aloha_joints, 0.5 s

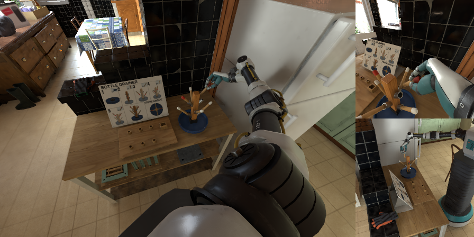R joints 28 67 42 110 -66 -30, 445 -657 288, 33 52 -79, 94 -26 22, 3, tips 15 36 124, 24 51 125, 6 58 125, -10 42 56, -22 42 51. Torso joints 457. Base. Head -42 48. Camera 49 -60 777, 50 -44 -75, -67 -75 0
[0.482, 1.162, 0.738, 1.915, -1.149, -0.528, 0.03, 0.015, 0.036, 0.124, 0.024, 0.051, 0.125, 0.006, 0.058, 0.125, -0.010, 0.042, 0.056, -0.022, 0.042, 0.051, 0.457, 0.000, 0.000, 0.000, -0.728, 0.843]

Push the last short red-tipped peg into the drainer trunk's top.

[0.459, 1.186, 0.618, 2.040, -1.234, -0.651, 0.00, 0.016, 0.045, 0.121, 0.023, 0.047, 0.123, 0.006, 0.052, 0.122, -0.010, 0.042, 0.056, -0.021, 0.041, 0.052, 0.457, 0.000, 0.000, 0.000, -0.727, 0.842]
